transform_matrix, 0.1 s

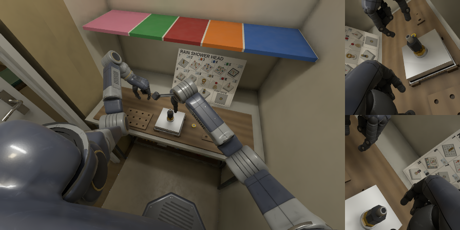R 522 197 174, 0 1 -100, 86 51 1, 28, tips 15 17 125, 15 77 126, 6 44 74, -10 40 66, -21 39 59. L 528 385 155, 0 0 -100, -31 95 0, 20, tips 15 -22 124, 15 -72 125, 6 -43 74, -10 -40 66, -21 -39 60. Camera 103 32 689, 56 23 -80, 39 -92 0
right matrix: -0.513 0.858 0.004 0.522 0.858 0.513 0.010 0.197 0.006 0.009 -1.000 0.174; gripper: 0.028; thumb: 0.015 0.017 0.125; index: 0.015 0.077 0.126; middle: 0.006 0.044 0.074; ring: -0.010 0.040 0.066; little: -0.021 0.039 0.059
left matrix: -0.951 -0.308 -0.002 0.528 -0.308 0.951 -0.005 0.385 0.003 -0.004 -1.000 0.155; gripper: 0.020; thumb: 0.015 -0.022 0.124; index: 0.015 -0.072 0.125; middle: 0.006 -0.043 0.074; ring: -0.010 -0.040 0.066; little: -0.021 -0.039 0.060

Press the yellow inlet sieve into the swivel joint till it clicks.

right matrix: -0.475 0.880 0.004 0.528 0.880 0.475 0.009 0.171 0.006 0.008 -1.000 0.172; thumb: 0.014 0.017 0.125
left matrix: -0.951 -0.308 -0.002 0.528 -0.308 0.951 -0.004 0.385 0.003 -0.003 -1.000 0.155; index: 0.015 -0.071 0.125; ring: -0.010 -0.040 0.067; little: -0.021 -0.039 0.059
